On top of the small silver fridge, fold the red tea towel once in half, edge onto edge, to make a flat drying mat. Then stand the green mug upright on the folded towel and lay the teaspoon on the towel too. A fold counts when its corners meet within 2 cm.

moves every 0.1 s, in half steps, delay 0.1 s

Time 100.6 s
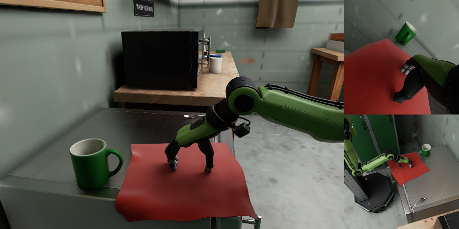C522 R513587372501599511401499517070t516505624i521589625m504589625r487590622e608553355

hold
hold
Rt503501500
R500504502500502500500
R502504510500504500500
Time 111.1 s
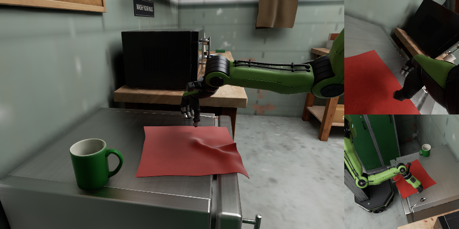C522 R517582437496600508460491591055t515511625i521581626m504580625r488581622e602536397

R499512526
R501518516t500502500i500498500m500499500
R502520510500498500500t500507499i500495499m500497499
R502514504t500501500i500500499m501500500
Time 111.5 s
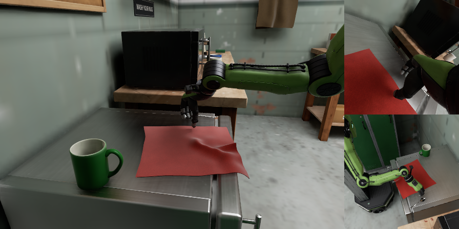C522 R516585441496600508461491591050t515514625i521579626m504579625r488580622e601536398

R502506500500498500500t500499500i500502500m500501500
hold
R500498500
hold
hold
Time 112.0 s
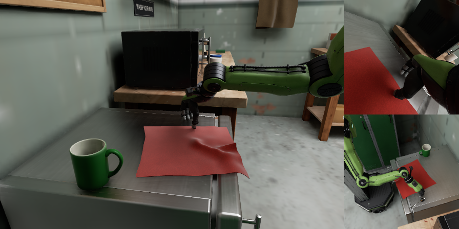C522 R517586441495600508460491591050t515514625i521580625m504579625r488580622e602536397

R500502498
R500504498
R500506500
hold
R500506500
